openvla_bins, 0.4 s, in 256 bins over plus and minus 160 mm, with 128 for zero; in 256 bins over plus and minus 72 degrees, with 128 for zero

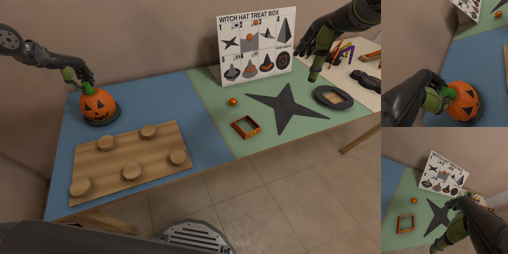R 288 -159 405, 0 62 78, 15 -78 61, 96, tips 15 -12 123, 21 106 124, 4 106 125, -13 107 122, -28 104 102. L -377 -147 577, 0 62 79, -46 70 -55, 20, tips 16 -31 123, 21 -68 126, 3 -64 124, -13 -61 122, -27 -63 109. Base. Camera 516, 0 -62 -79

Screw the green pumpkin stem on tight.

128 128 128 128 128 128 255 128 128 128 128 128 128 128 128 128 128 128 128 128 128 128 129 128 129 128 147 153 13 129 122 125 128 131 126 128 130 127 128 128 128 128 128 128 128 128 128
